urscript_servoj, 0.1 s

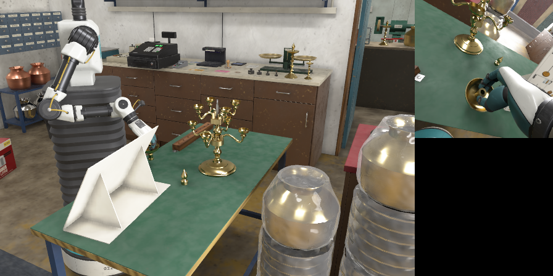R joints -36 17 126 -16 -63 69, 264 -334 99, 13 12 -98, 67 -74 0, 15, tips 16 31 124, 24 62 125, 7 61 126, -10 41 57, -22 41 52. Torso joints 395. Base. Camera 199 -1879 740, 20 91 -37, 98 -22 -1
servoj([-0.6226, 0.3001, 2.2036, -0.2743, -1.0999, 1.2050])
rq_move(215)
set_thumb([0.016, 0.031, 0.124])
set_index([0.024, 0.062, 0.125])
set_middle([0.007, 0.061, 0.126])
set_ring([-0.010, 0.041, 0.057])
set_little([-0.022, 0.041, 0.052])
set_torso([0.395])
set_base([0.000, 0.000, 0.0000])

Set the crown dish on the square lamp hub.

servoj([-0.5592, 0.3760, 2.2798, -0.1947, -1.2267, 1.1719])
rq_move(254)
set_thumb([0.019, 0.056, 0.114])
set_index([0.021, 0.049, 0.120])
set_middle([0.006, 0.047, 0.118])
set_ring([-0.010, 0.042, 0.056])
set_little([-0.021, 0.041, 0.051])
set_base([0.000, 0.000, 0.0001])
